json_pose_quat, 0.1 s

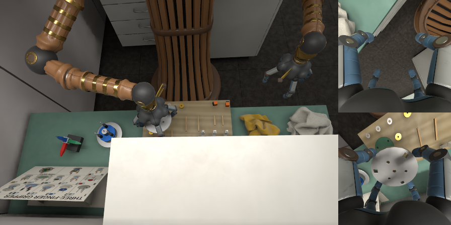R 551 -111 163, 1 1 -100, 95 32 1, 127, tips 0 -76 179, 75 -1 179, 0 71 179, -72 -1 179. L 340 500 109, 0 0 -100, -1 -100 0, 150, tips 0 85 179, 85 0 179, 0 -84 179, -84 0 179. Base. Camera 861 50 1125, -33 -10 -94, -1 99 -10
{"right": {"position": [0.551, -0.111, 0.163], "rotation": [0.001, 0.585, 0.811, 0.005], "gripper": 0.127, "thumb": [0.000, -0.076, 0.179], "index": [0.075, -0.001, 0.179], "middle": [0.000, 0.071, 0.179], "ring": [-0.072, -0.001, 0.179]}, "left": {"position": [0.340, 0.500, 0.109], "rotation": [0.001, 1.000, -0.003, 0.000], "gripper": 0.150, "thumb": [0.000, 0.085, 0.179], "index": [0.085, 0.000, 0.179], "middle": [0.000, -0.084, 0.179], "ring": [-0.084, 0.000, 0.179]}, "base": [0.000, 0.000, 0.000]}

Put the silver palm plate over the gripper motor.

{"right": {"position": [0.557, -0.163, 0.172], "rotation": [-0.003, 0.578, 0.816, 0.001], "gripper": 0.112, "thumb": [0.000, -0.056, 0.177], "index": [0.039, 0.000, 0.173], "middle": [0.001, 0.038, 0.173], "ring": [-0.037, 0.000, 0.172]}, "left": {"rotation": [0.000, 1.000, -0.003, 0.000], "index": [0.084, 0.000, 0.179], "middle": [0.000, -0.085, 0.179], "ring": [-0.085, 0.000, 0.179]}}
